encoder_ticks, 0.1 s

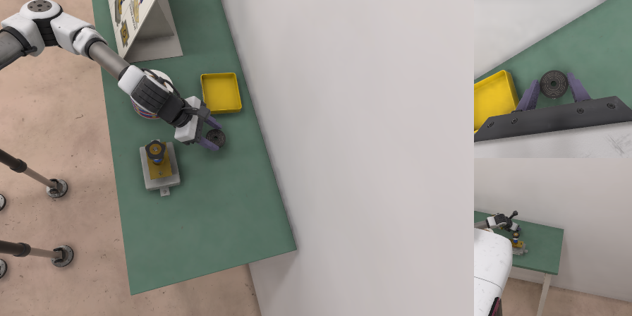R joints -57 76 86 117 128 64 -41, 822 -65 49, 65 -26 -71, -36 -93 1, 55. Torso joints 555. Camera 683 -390 805, 22 31 -92, 96 -25 15
1396,2916,3024,3378,3507,2781,1579,55,555

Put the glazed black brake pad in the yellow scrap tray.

1381,2929,3002,3359,3500,2804,1560,43,555
